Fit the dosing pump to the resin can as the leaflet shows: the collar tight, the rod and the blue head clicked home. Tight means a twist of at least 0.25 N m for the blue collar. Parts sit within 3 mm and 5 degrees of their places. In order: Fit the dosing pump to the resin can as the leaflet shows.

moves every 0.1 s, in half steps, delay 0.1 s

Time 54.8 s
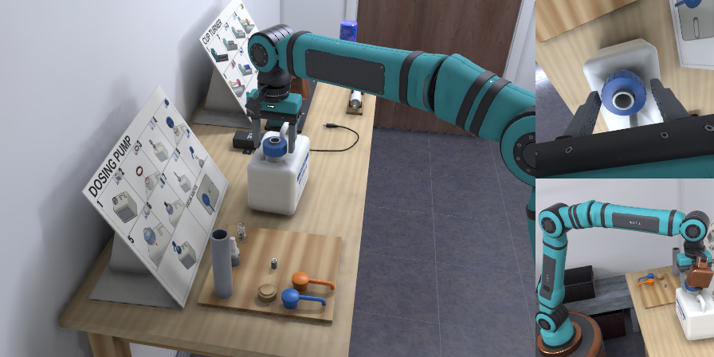C534 R501660521500600499402500521068

R500498497500422500500
R500498497500422500500
R502498499500424500500
R502496499500424500500
R502496499498424501500
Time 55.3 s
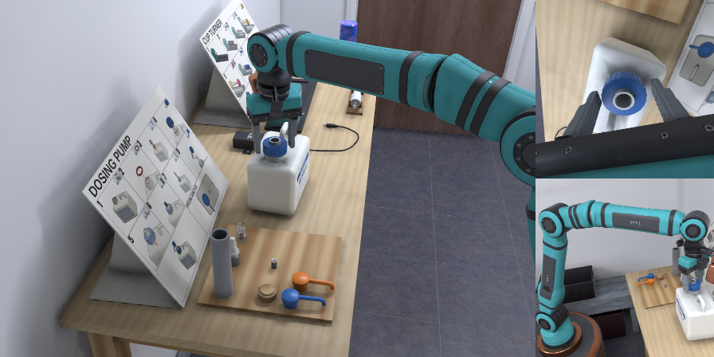C534 R501660521501600499407501464068

R500496497498422501500
R502498496500422500500
R502498496500422500500
R503498497500424500500
R502496499500424500500
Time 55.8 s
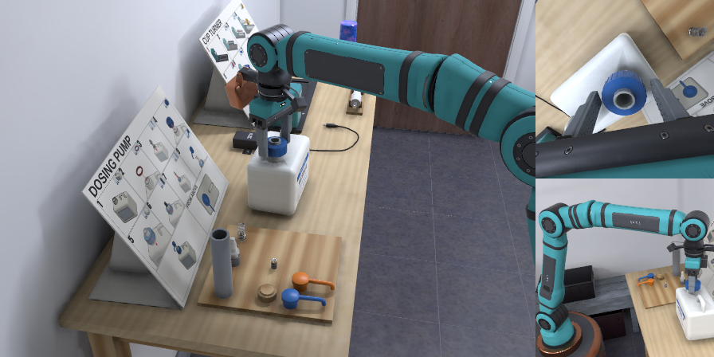C534 R501660521501600500442501419068

R500496500500436500500
hold
hold
hold
hold
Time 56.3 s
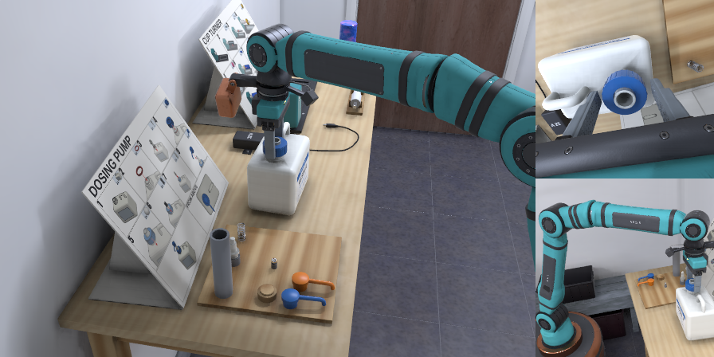C534 R501659521502600500478500402068

hold
R503498497
hold
hold
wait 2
R500496497500498500496
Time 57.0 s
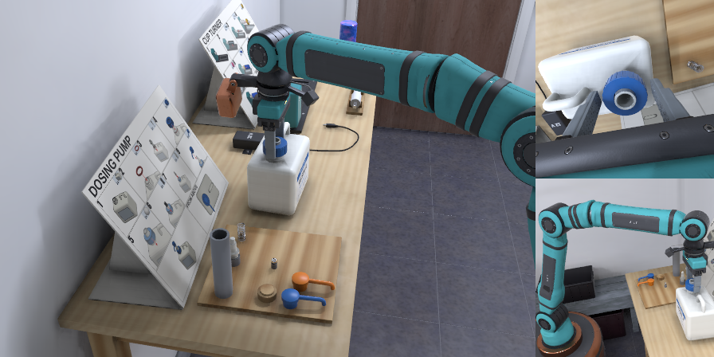C534 R501660521502600500478500403068

hold
R500498497500500500496
hold
R502498499501500502496
hold
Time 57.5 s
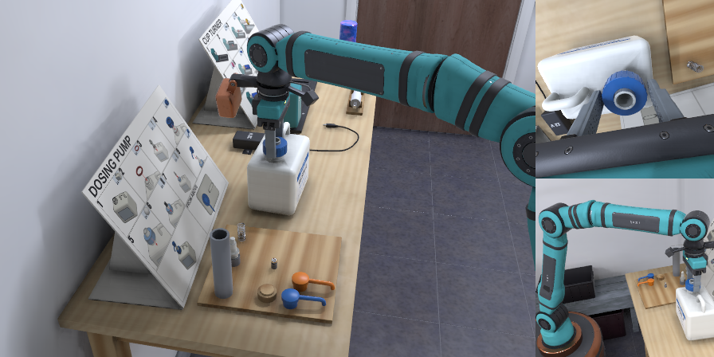C534 R501660521502600500478500402056

R502496499500500500496
hold
R500496497500500500496
hold
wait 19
R500496497500508500500
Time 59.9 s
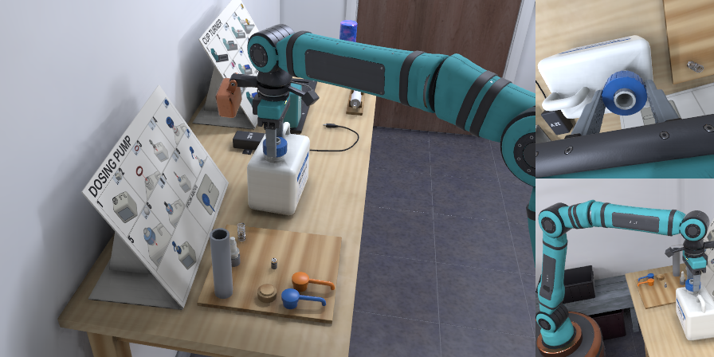C534 R501660521501600500478500402053

R500498497500520500500
R500498497500530500500
R502498499500536500500
R502498499500538500500
R500498497500540500500
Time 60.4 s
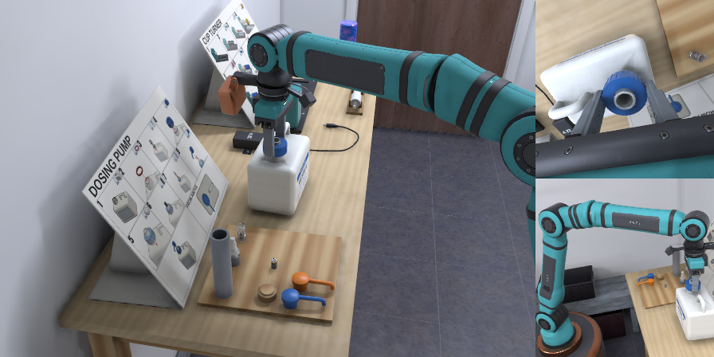C534 R501660521501600500462500408053

R500498497500540500500
R500498497501540502500
R500498497501538502500
R500498497500538500500
R500498497500538500500
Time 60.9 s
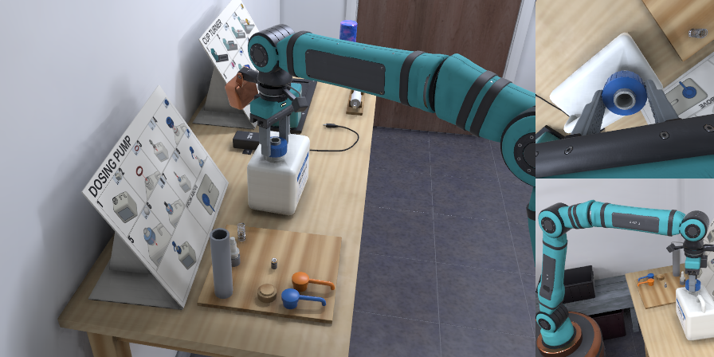C534 R501660521501600500437500423053

R500498497500538500500
R502496496500538500500
R502496496500538500500
R502496496500540500500
R502496496500540500500
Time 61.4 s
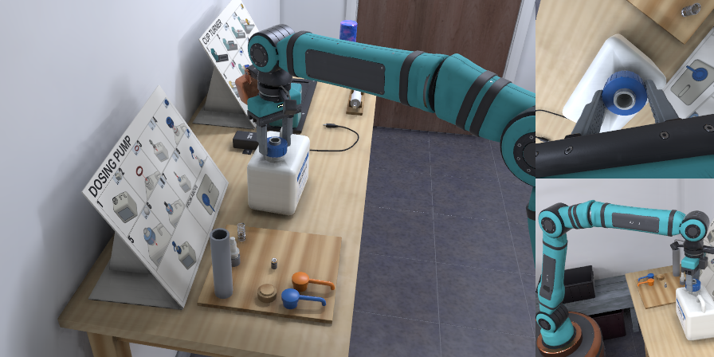C534 R501660521501600499417500444053

R502496499500540500500
R502496499500538500500
R502496499500532500500
hold
hold
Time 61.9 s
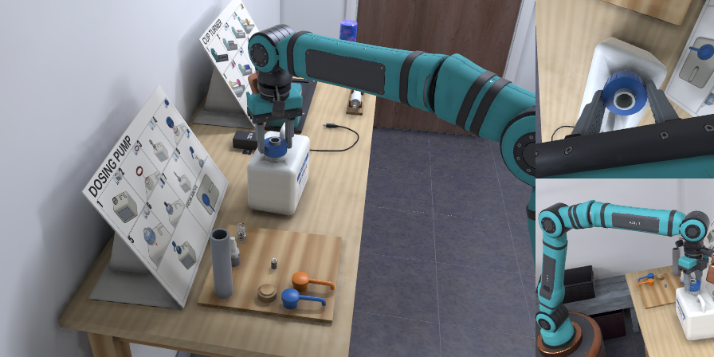C534 R501660521501600499405500469053

hold
hold
R500496497501516502500
R502496499501546502500
R500496497502574499500
R500496497500590500500
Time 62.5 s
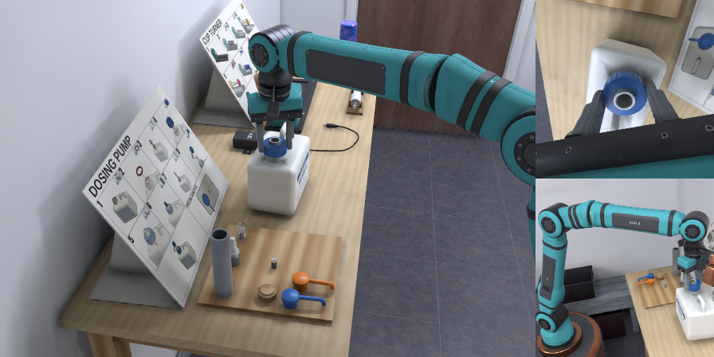C534 R501660521500600499400500491053

R500496497500594500500
R502496499502594499500
R502496499502592499500
R502496499502592499500
R502496499501592502500
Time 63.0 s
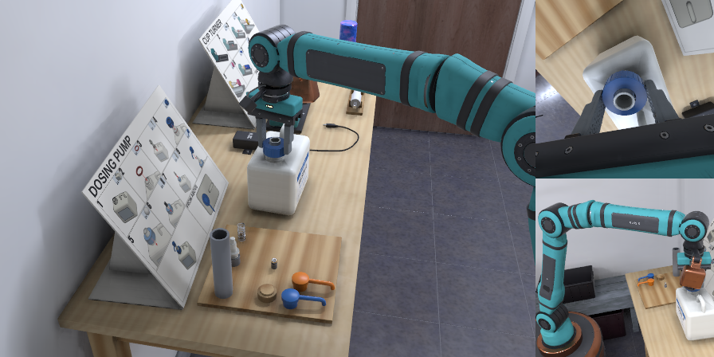C534 R501660521500600499414500551053

R500496497501594502500
R500496497500594500500
R500496497502594499500
R502496499502592499500
R502496499502592499500
